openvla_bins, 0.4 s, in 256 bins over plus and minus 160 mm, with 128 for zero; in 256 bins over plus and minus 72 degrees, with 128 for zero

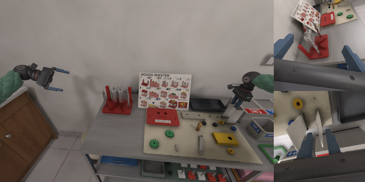R 689 95 824, 0 81 58, 10 -58 81, 28. L -451 -62 722, 95 21 25, -11 93 -35, 110. Base. Camera 1571, 0 -81 -59

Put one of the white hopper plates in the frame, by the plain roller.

126 128 127 128 128 128 66 128 128 128 128 128 128 255 128 128 128
